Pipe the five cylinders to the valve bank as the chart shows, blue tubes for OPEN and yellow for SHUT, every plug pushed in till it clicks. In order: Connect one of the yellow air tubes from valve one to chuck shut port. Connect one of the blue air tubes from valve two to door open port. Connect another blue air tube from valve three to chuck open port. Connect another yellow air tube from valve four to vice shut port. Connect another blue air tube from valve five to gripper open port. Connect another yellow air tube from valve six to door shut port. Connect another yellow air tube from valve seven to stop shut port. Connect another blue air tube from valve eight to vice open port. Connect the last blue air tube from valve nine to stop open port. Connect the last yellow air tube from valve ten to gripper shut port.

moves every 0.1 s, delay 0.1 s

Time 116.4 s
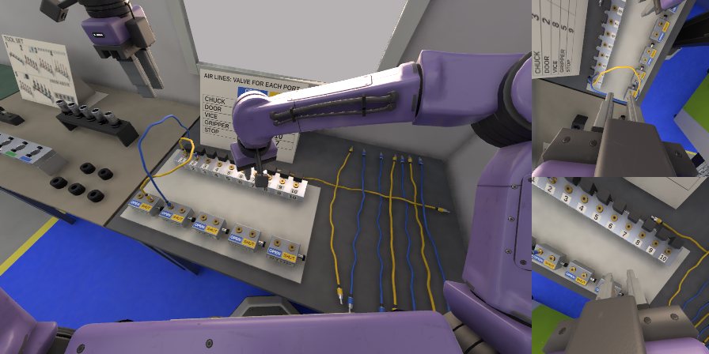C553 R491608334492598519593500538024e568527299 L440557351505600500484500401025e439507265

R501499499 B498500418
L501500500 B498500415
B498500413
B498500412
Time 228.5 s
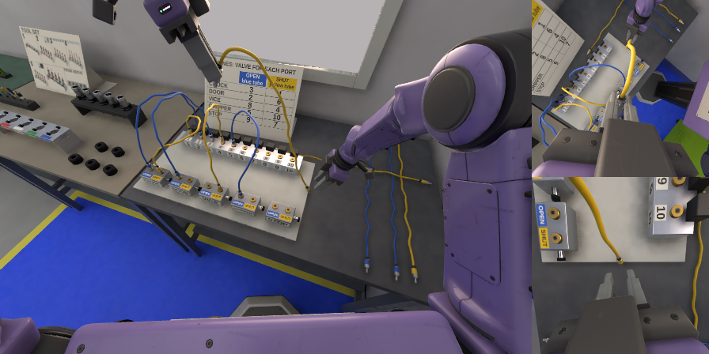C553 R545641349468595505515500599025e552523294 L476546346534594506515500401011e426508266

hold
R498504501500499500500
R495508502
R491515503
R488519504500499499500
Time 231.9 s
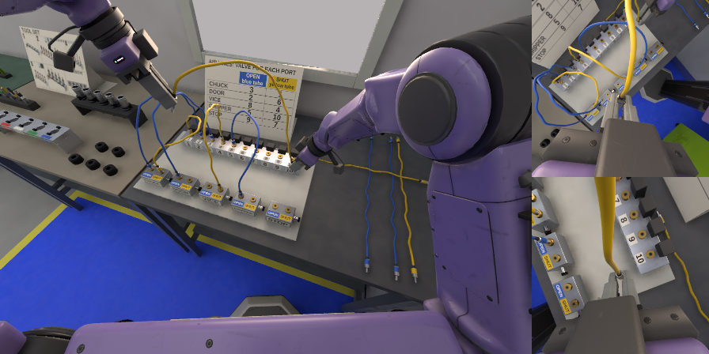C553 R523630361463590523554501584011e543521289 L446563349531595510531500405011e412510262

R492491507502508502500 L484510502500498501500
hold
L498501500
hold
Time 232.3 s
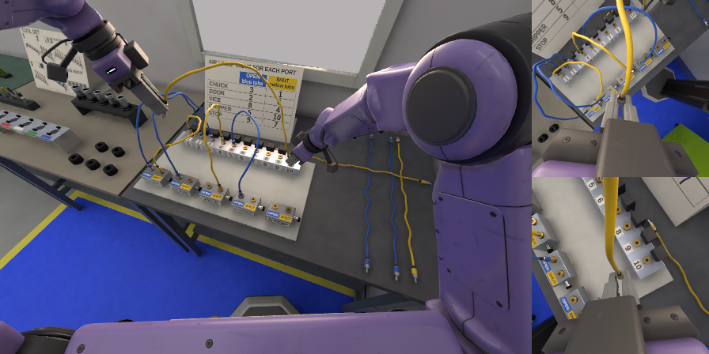C553 R520627363464589528562500579011e543519287 L441567350530595511533500406011e410511262

hold
hold
R500500500
hold
hold
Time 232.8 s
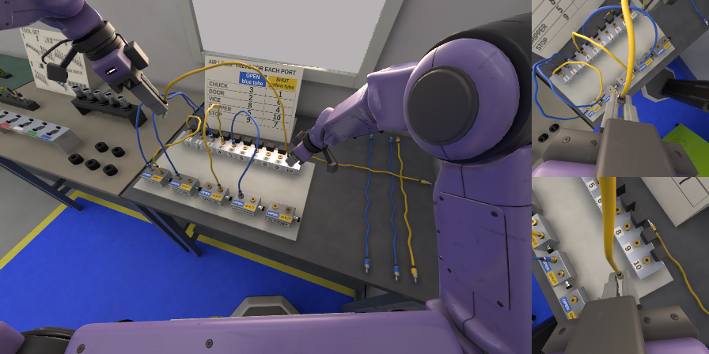C553 R520627363464589528562500579011e543519287 L441567350530595511533500406011e409511261

Re508499501
Re517498503
Re525498505
R499500501500501500500e525498506 L500502499500499500500
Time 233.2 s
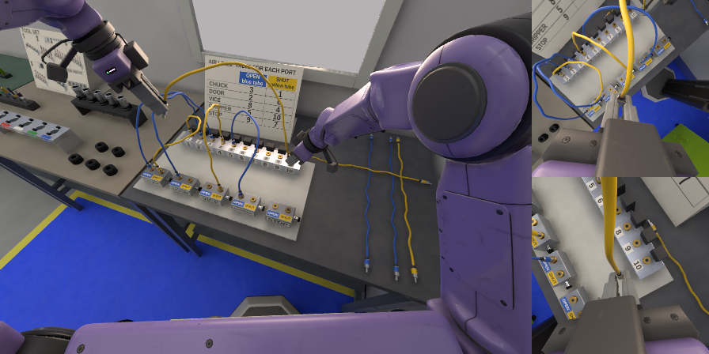C553 R520627363464589528562500579011e545519288 L441567350530595511533500406011e409511262

R494500505501502501500e517501506 L498510499501496498500
R486500511502504503500 L494521498502493495500
R476500518504506505500 L489536497504488492500
R467500524506507506500 L485548497505485489500
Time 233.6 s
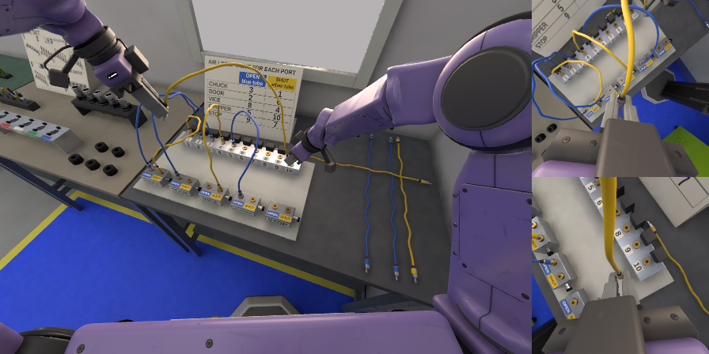C553 R519627364464589529563500578011e551519290 L440569350530595512536500407011e408511261

R463501527507508507500 L483556496506482487500
R461501530508509507500 L483558496507481487500
R462501531508510507500 L484557496509481488500
R462500531508510507500e489520514 L485556496509481488500
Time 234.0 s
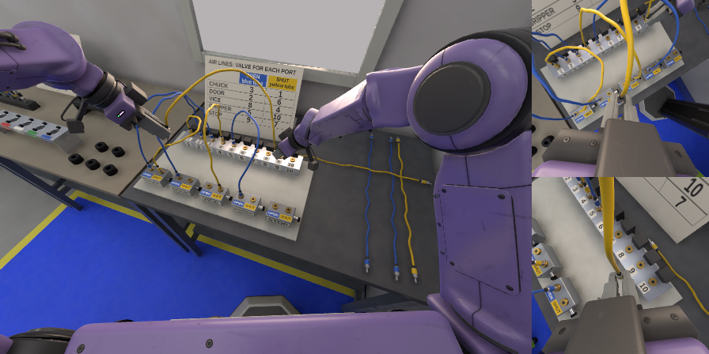C553 R508627373460584538569500572011e548524293 L435586349540588525553500415011e399515256

R463500530508510507500e491521514 L484556497510481489500
R463501529508509507500e492522514 L484556499510481489500
R465503528507507506500e488523513 L487555502509482491500
R467505527506506505500e485525512 L491553505508484493500
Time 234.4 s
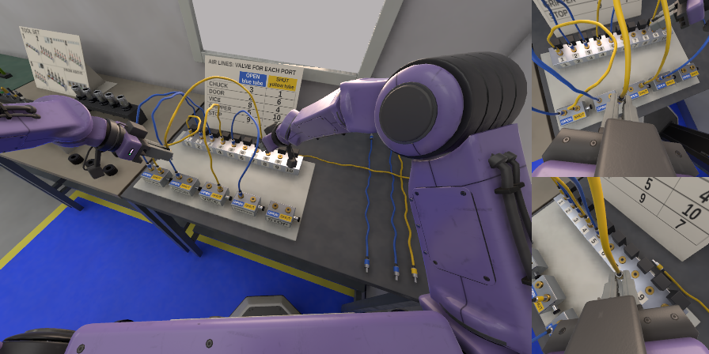C553 R495628382459577549577500564011e544530297 L430604348544579542570500428011e389522252

R471507525505504504500e482526510 L498550509506487495500
R473509522504502503500e480527508 L503547511505489496500
R475511519e480527506 L505544513504491498500
R477512515503500501500e481526505 L505539511503493498500
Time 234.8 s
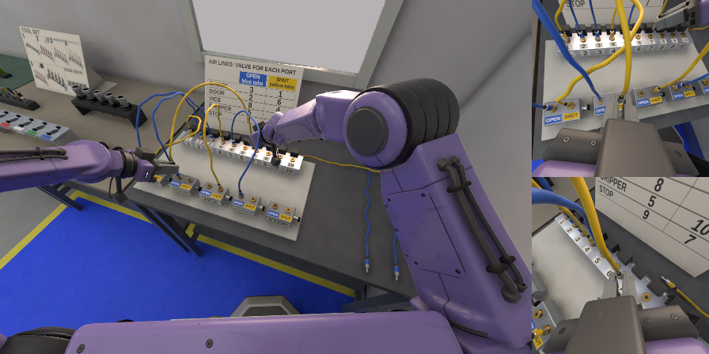C553 R485630391458572555580501560011e538538301 L429621350541573555580500440011e384530257

R482512510e486522505 L504531509
R487511506e491517504 L503522506
L503512503
hold
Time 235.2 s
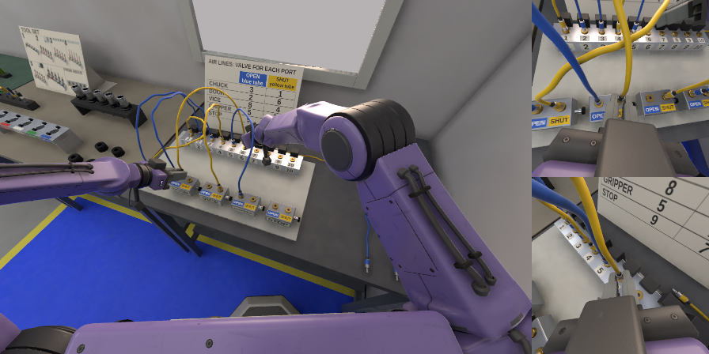C553 R479634394458571557580500560011e532546302 L430632353539570559584500445011e382537264

hold
hold
hold
hold
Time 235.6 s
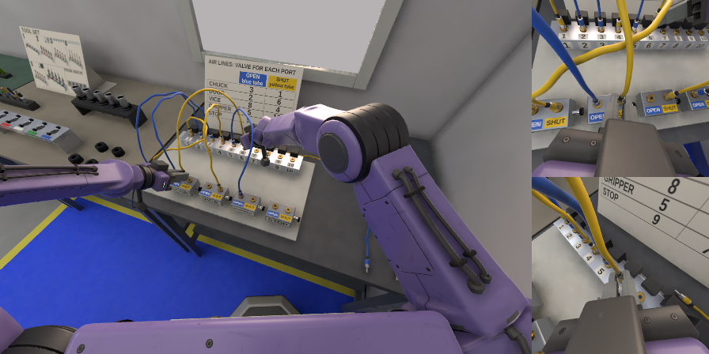C553 R478635395457570557580500560011e532547302 L430634354539570559584500445011e382538265

R500500500
hold
R500500500 L500500500
R500504501 L501503502
R501507502 L502507503
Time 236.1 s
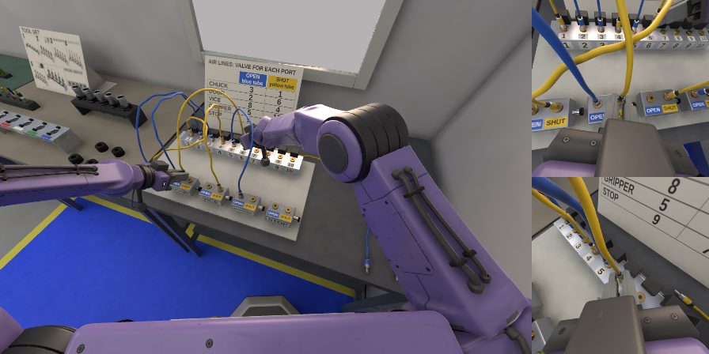C553 R478635395457570557580500560011e532547302 L430634354539570559584500445011e382538265

R501511502 L502511503
R501512502 L502512501
R500511501 L501511500
R500508500 L500508500
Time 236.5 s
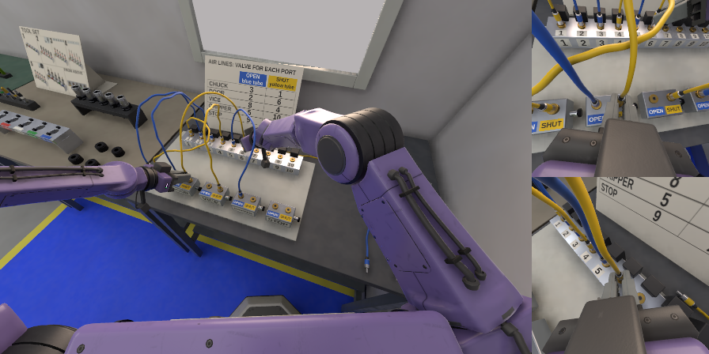C553 R478638396457570557580500560011e532549303 L431637354539570559584500445011e382540267

L500506500
hold
hold
hold
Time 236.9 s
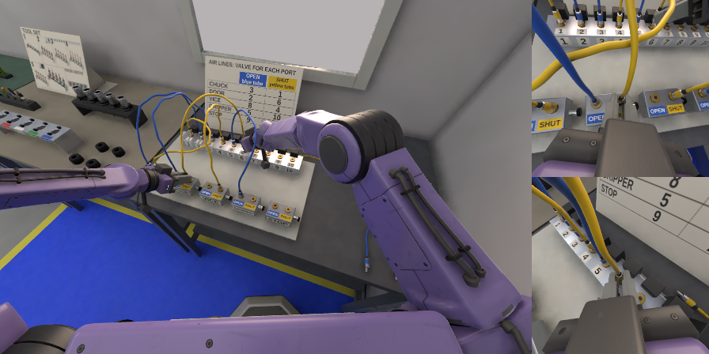C553 R478638396457569558580500560011e533551305 L431638355539570560584500445011e381542269

R500504500
R500502500
R500497500
R500493500
R500490500
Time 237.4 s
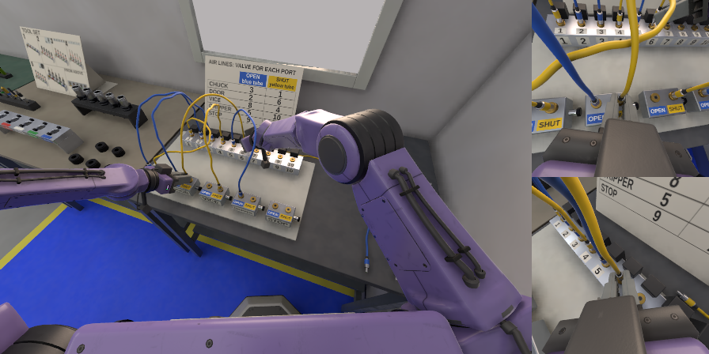C553 R478638396457570557580500560011e533550304 L431639355539570560584500445011e381542268

R501490500
hold
hold
hold
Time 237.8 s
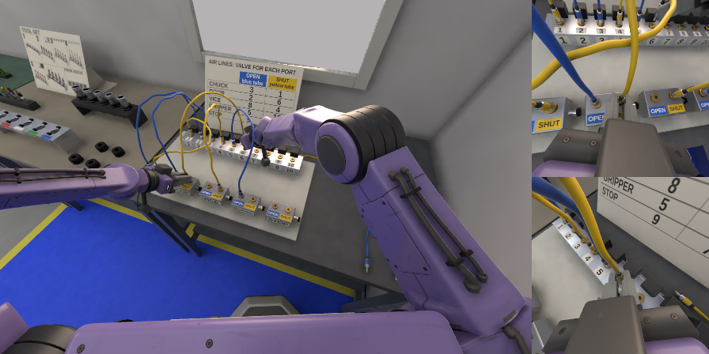C553 R478635396458570557580500560011e532548303 L431639355539570559584500445011e381542268

R501502500
R501505499
R501509499
R501511499
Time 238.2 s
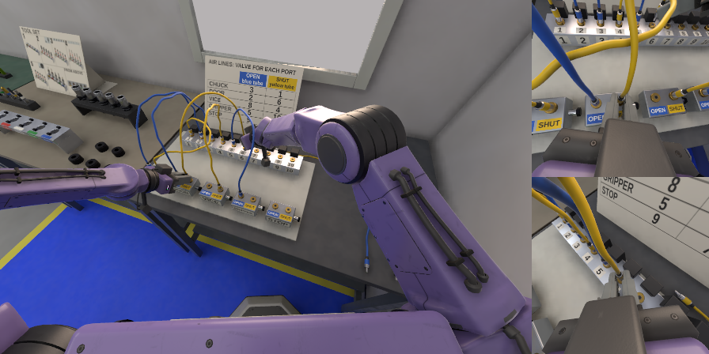C553 R478636396458570557580500560011e532548303 L431639355539570559584500445011e382542268

R500510500
R500507501
hold
hold
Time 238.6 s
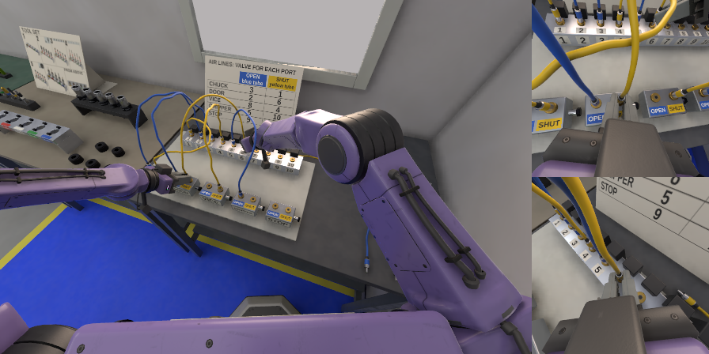C553 R478639395457570557580500560011e533550304 L431639355539570559584500445011e381542268

hold
R500504500 L501503501
R500506500 L501505500500500500500
R500510501 L501508500
R500513501 L501512500
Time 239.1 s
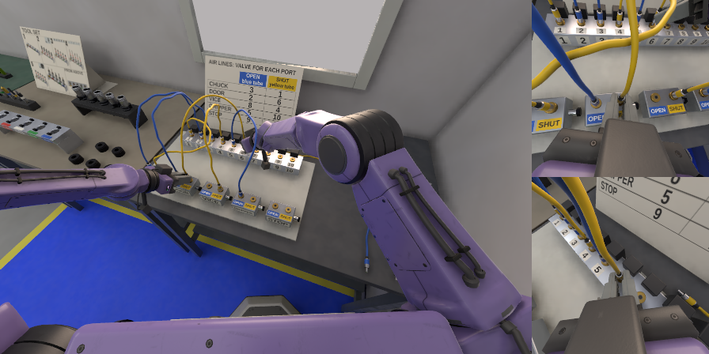C553 R478639396457570557580500560011e533551305 L431639355539570560584500445011e381542269

R500514501 L501513500
R500514501 L501514501
hold
hold
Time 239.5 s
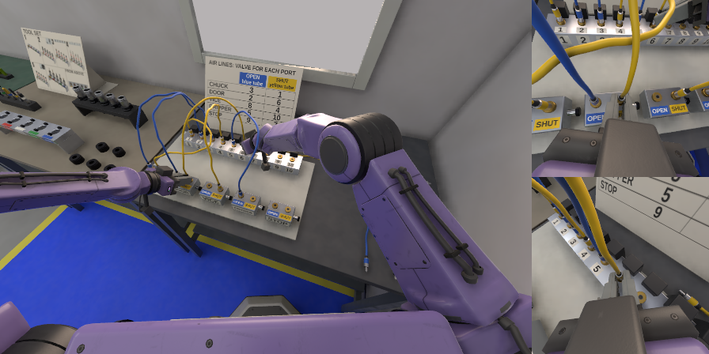C553 R478641397457569558580500560011e534553307 L430640356538569561584501446011e380545270

hold
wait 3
R500507501 L501508501
R500504501 L501505501
R500502501 L501503501
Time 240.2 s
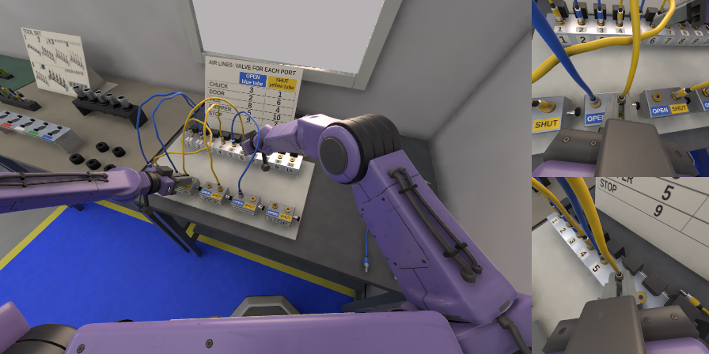C553 R478641396457569558580500560011e534553307 L430641356539569561584501446011e380545270

R500500501 L501501501
R500499501
hold
hold
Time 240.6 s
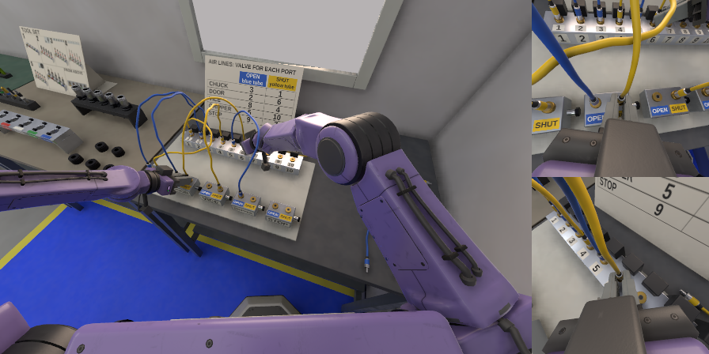C553 R478641395457570557580500560011e533552305 L431640355539570560584500445011e381543269

hold
R500499501500500500515 L501501500500500500515
R500499500500500500508 L501501500500500500508
L501500501
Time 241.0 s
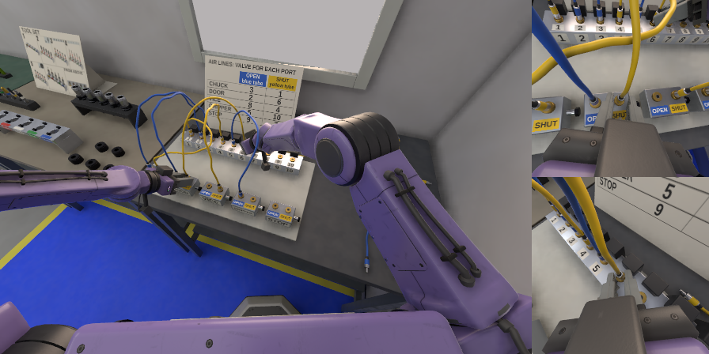C553 R478641395457571556580500560024e532552304 L431641355539570560584500445026e381543269

L501500501
R502501500 L501499501
R506499496501502501500 L498494496
R513496490502504502500 L495487492
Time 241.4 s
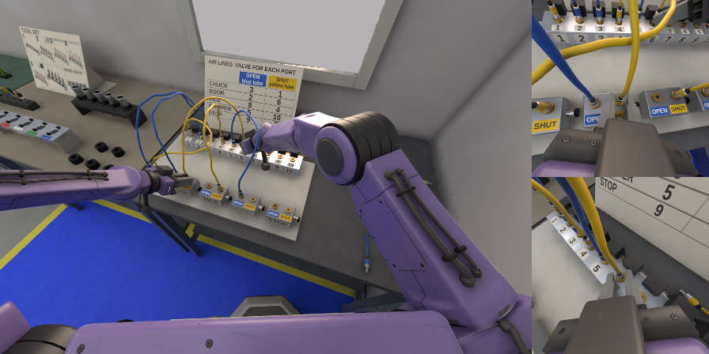C553 R478641395457570557580500560019e532551304 L431640355539570560584500445019e381543269

R522491480503506503500e554480511 L492478486500501500500
R529484471504508503505e570479510 L491470480500502500505
R531480465505509503500e571480505 L493466479501505500500
R531479462504509503500e563481498 L496466481501508499500
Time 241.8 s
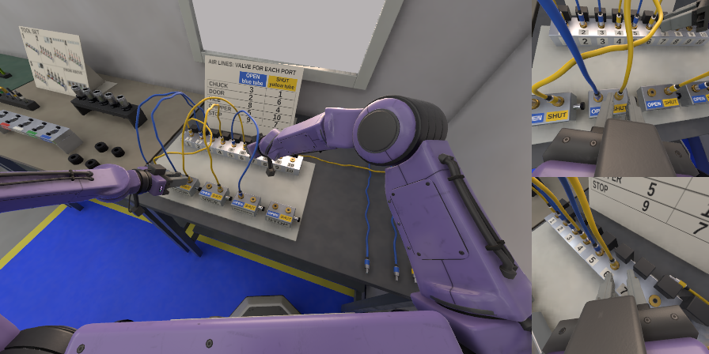C553 R484639390460568561584500555024e547546307 L429635351539570559583500445024e380539262

R530483459501509501500 L501469485501513499500
R530488458497508498500 L506472490501517499500
R530494456491507495500 L511475493502521498500
R531498455486506493500 L515476496502523498500
